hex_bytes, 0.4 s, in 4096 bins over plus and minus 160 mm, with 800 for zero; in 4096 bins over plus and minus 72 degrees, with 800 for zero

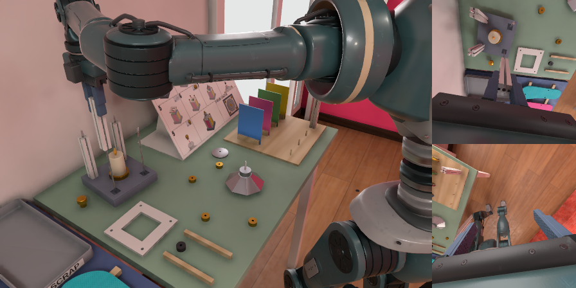R 580 231 910, 0 100 0, 99 0 15, 110. L -267 347 667, -1 100 0, 78 0 -63, 20. Base. Camera 614, 0 55 83, 100 0 0

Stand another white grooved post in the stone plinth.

8008008008008008000007F6807862800800800EAE800800800
